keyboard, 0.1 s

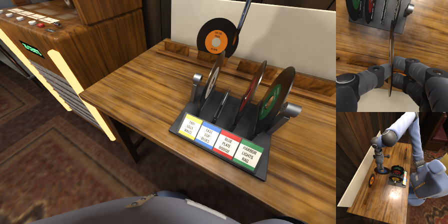R 207 7 432, -5 100 2, -92 -5 38, 0, tips 0 -11 176, 15 8 178, -15 8 178. Base. Head 8 50. Camera 1116, 0 77 64, 100 0 0

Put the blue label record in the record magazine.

> d5 f3 s16 e2
